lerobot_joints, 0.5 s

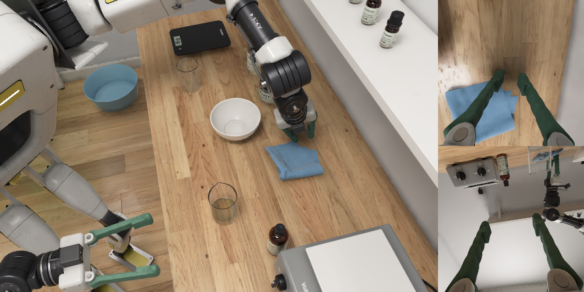R joints 42 29 -47 135 0 -35 30, 513 6 191, 70 72 -2, -72 70 0, 90. L joints 134 43 -128 85 -72 -7 78, 625 532 25, 12 36 -92, 78 54 31, 30. Torso joints 453. Camera 792 -105 828, -36 48 -80, 85 53 -6
{"right_j1.pos": 42.0, "right_j2.pos": 29.3, "right_j3.pos": -47.0, "right_j4.pos": 135.2, "right_j5.pos": 0.0, "right_j6.pos": -34.5, "right_j7.pos": 30.2, "right_grip.pos": 73, "left_j1.pos": 133.5, "left_j2.pos": 43.3, "left_j3.pos": -128.4, "left_j4.pos": 85.2, "left_j5.pos": -72.4, "left_j6.pos": -7.0, "left_j7.pos": 77.6, "left_grip.pos": 24, "t1.pos": 452.7}

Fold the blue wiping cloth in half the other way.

{"right_j1.pos": 42.0, "right_j2.pos": 29.3, "right_j3.pos": -47.0, "right_j4.pos": 135.1, "right_j5.pos": 0.0, "right_j6.pos": -34.5, "right_j7.pos": 30.2, "right_grip.pos": 73, "left_j1.pos": 132.0, "left_j2.pos": 40.9, "left_j3.pos": -128.1, "left_j4.pos": 79.1, "left_j5.pos": -71.4, "left_j6.pos": -5.3, "left_j7.pos": 74.4, "left_grip.pos": 24, "t1.pos": 452.6}
